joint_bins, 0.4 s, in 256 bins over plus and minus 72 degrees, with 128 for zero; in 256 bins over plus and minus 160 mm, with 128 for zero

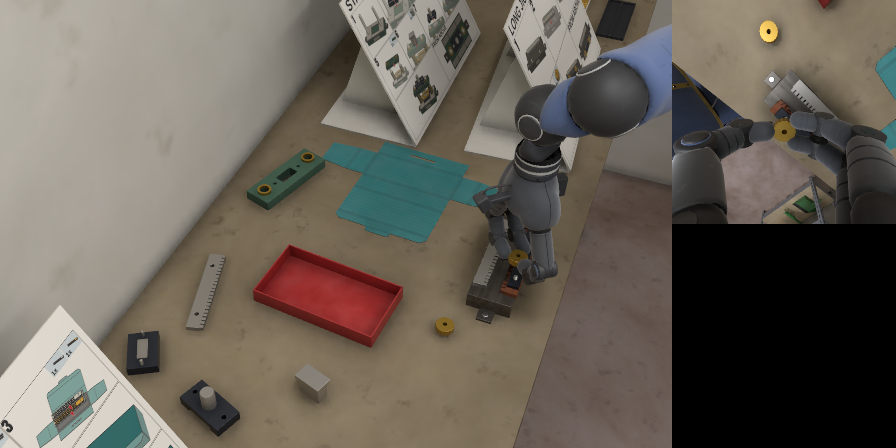R joints 156 35 -116 128 -69 51 -149, 492 -133 80, 0 0 -100, 86 -50 -1, 15, tips 0 -22 158, 15 16 160, -15 15 160. Torso joints 236. Base. Camera 86 670 987, 50 -52 -69, -73 -69 -1

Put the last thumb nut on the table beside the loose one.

126 125 131 126 130 129 154 0 128 128 128 128 128 128 128 129 129 128 128 128 128
